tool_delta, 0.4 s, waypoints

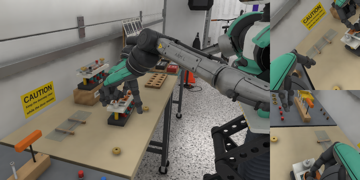R -55 325 751, 14 96 -24, -87 0 -50, 3, tips 16 33 124, 16 57 125, 7 45 63, -10 43 56, -22 42 51. L -38 276 543, 0 100 0, 87 0 -49, 96, tips 15 11 123, 23 -103 125, 6 -104 125, -10 -41 66, -21 -39 59. Base. Camera 1298, 0 38 92, 100 0 0

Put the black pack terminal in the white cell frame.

R500501509498501500497t501511497i502490496m500500500r500500500l501500500 L500500500t500501500i500498499m500499500r500500499l500500500 B500500500
